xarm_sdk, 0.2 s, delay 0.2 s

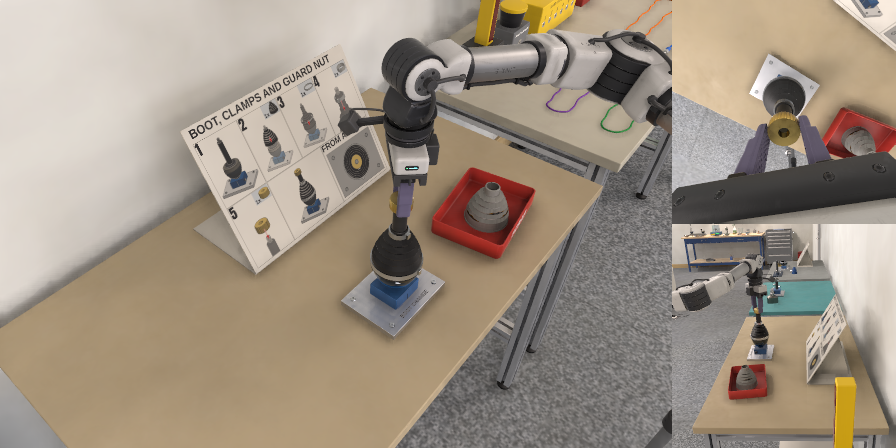R 772 -77 1076, 0 0 -100, 25 -97 0, 37. Base. Camera 722 601 1674, 16 -70 -69, -98 -21 -2
arm.set_servo_cartesian([772.3, -76.6, 1076.3, -179.9, -0.2, 14.2])
arm.set_gripper_position(287)
base.move(0.0, 0.0, 0.0)

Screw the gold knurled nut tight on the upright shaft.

arm.set_servo_cartesian([772.3, -76.7, 1075.3, -179.9, -0.2, -26.2])
arm.set_gripper_position(212)
base.move(-0.1, -0.1, 0.0)
